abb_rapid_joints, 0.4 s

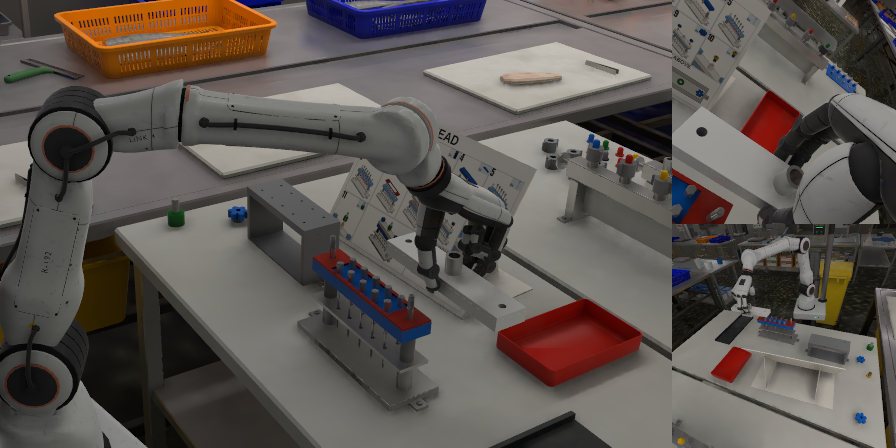R joints 40 6 89 5 62 -55, 573 -321 1082, 1 -1 -100, 98 -18 1, 50, tips 22 30 176, 34 101 178, 9 101 178, -14 60 79, -31 60 72. Torso joints 401. Base. Camera -441 -1088 1811, 63 63 -46, 72 -69 4
MoveAbsJ [40.1,6.1,88.9,5.1,62.0,-54.8], vmax, fine, tool0;
g_MoveTo 49.9;
Set_thumb [21.6,30.0,176.4];
Set_index [33.7,101.1,178.0];
Set_middle [8.5,101.2,178.2];
Set_ring [-14.1,60.1,79.5];
Set_little [-31.2,59.7,72.1];
Set_torso [401.2];
Set_base [0.0,0.0,0.0];

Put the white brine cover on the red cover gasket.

MoveAbsJ [34.5,-0.7,96.2,2.5,59.5,-47.6], vmax, fine, tool0;
g_MoveTo 35.4;
Set_thumb [23.6,57.9,169.9];
Set_index [31.8,87.6,175.1];
Set_middle [8.1,86.9,173.9];
Set_ring [-14.5,59.6,79.9];
Set_little [-30.7,59.6,72.1];
